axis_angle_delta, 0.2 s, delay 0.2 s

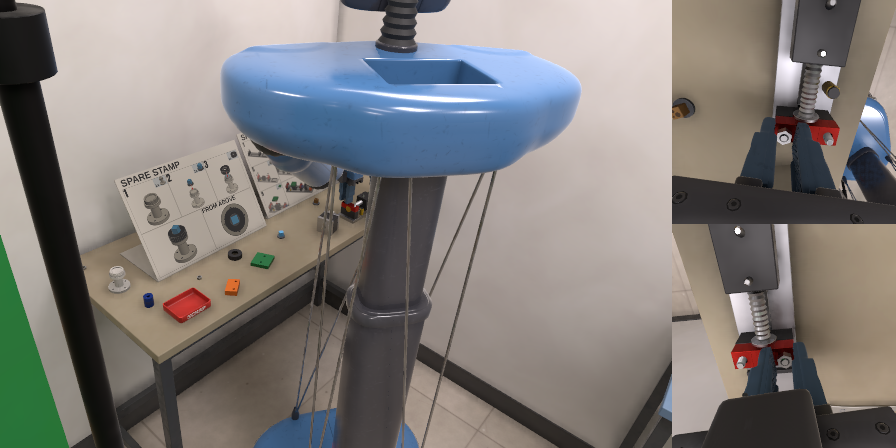R 687 -264 922, 0 -1 -100, 76 65 0, 19. L 586 -119 922, 0 0 -100, -86 -51 0, 19. Base. Camera -890 380 1782, 81 -26 -53, -26 -96 8

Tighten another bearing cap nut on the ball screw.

right position: 0.0 0.0 0.0; gripper: 0.0
left position: 0.0 0.0 0.0; rotation: -0.17 -0.18 -0.97 0.2; gripper: 0.0
base: 0.0 0.0 0.0
